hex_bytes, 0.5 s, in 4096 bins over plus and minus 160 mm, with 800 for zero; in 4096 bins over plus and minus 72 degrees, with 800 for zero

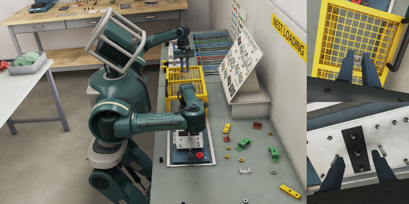R 82 901 1199, 0 100 0, -5 0 -100, 49. L 97 736 1498, -1 98 -21, -100 0 3, 15. Base. Camera 986, -6 52 85, 99 11 0

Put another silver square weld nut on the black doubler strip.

A259816A97DD8998F6A00ABF82A9117F27F9827FFF800800800
